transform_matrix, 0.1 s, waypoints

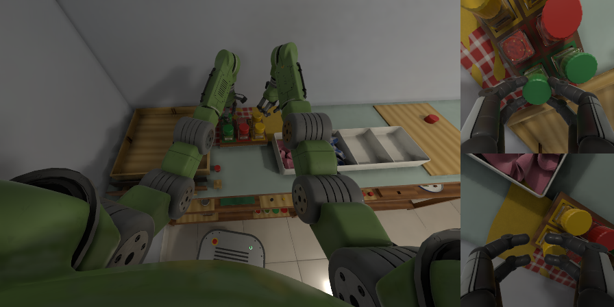R 700 -90 135, 1 0 -100, -68 73 0, 21, tips 18 -18 131, 18 18 131, -18 18 130, -18 -18 130. L 667 112 112, 0 2 -100, -96 29 1, 30, tips 18 23 146, 18 -23 146, -18 -23 146, -18 23 146. Base. Head 9 57. Camera 105 11 660, 53 8 -84, 15 -99 0
right matrix: -0.729 -0.684 0.008 0.700 -0.684 0.729 0.002 -0.090 -0.007 -0.004 -1.000 0.135; gripper: 0.021; thumb: 0.018 -0.018 0.131; index: 0.018 0.018 0.131; middle: -0.018 0.018 0.130; ring: -0.018 -0.018 0.130
left matrix: -0.294 -0.956 -0.005 0.667 -0.956 0.294 0.019 0.112 -0.016 0.010 -1.000 0.112; gripper: 0.030; thumb: 0.018 0.023 0.146; index: 0.018 -0.023 0.146; middle: -0.018 -0.023 0.146; ring: -0.018 0.023 0.146
base: 0.000 0.000 0.000
head: 0.151 1.001

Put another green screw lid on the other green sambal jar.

right matrix: -0.729 -0.684 0.018 0.700 -0.684 0.729 0.012 -0.090 -0.021 -0.003 -1.000 0.135; index: 0.018 0.019 0.131; middle: -0.018 0.019 0.130; ring: -0.018 -0.019 0.131
left matrix: -0.936 -0.351 0.011 0.666 -0.351 0.936 0.023 0.113 -0.018 0.018 -1.000 0.111; gripper: 0.015; thumb: 0.017 0.010 0.142; index: 0.021 -0.006 0.141; middle: -0.015 -0.007 0.141; ring: -0.015 0.006 0.140
base: 0.000 0.000 -0.001
head: 0.154 1.000
